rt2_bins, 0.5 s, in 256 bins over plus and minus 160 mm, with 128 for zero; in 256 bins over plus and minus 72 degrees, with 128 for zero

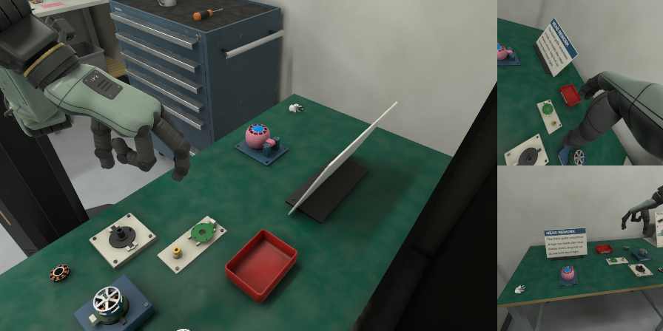R 499 -308 244, 0 0 -100, 100 0 0, 98, tips 20 -4 149, 30 113 150, 8 114 150, -13 49 80. Base. Camera 711 -661 569, -9 75 -66, 99 13 1

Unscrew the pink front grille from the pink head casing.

0 163 220 111 128 128 128 56 128 132 128 129 125 129 128 126 128 128 128 128 128 128 128
